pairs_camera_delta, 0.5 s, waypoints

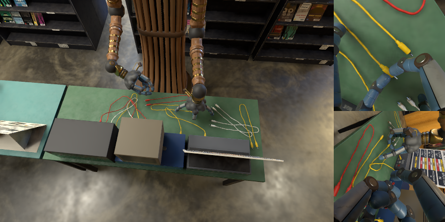R -104 -131 1282, 84 51 18, -18 58 -79, 0, tips 0 17 153, 17 0 179, 0 -24 111, -18 0 179. L 184 9 1351, 3 41 91, 13 -90 41, 5, tips 0 13 161, 119 0 175, -1 -12 162, -121 0 174. Base. Camera 2061, -3 -41 -91

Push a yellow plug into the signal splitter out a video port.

R: position x=+4 y=+3 z=+1 thumb thumb_x=+0 thumb_y=+3 thumb_z=-3 index index_x=+0 index_y=+0 index_z=+0 middle middle_x=+0 middle_y=-2 middle_z=+3 ring ring_x=+0 ring_y=+1 ring_z=+0 | L: position x=-9 y=-4 z=-8 rotation rx=-1.6 ry=+0.2 rz=+2.4 grip=-5 thumb thumb_x=+0 thumb_y=-5 thumb_z=-4 index index_x=-2 index_y=+0 index_z=+1 middle middle_x=+1 middle_y=+10 middle_z=-7 ring ring_x=+4 ring_y=+0 ring_z=+3 | base forward=+0 left=+0 turn_left=+0.0
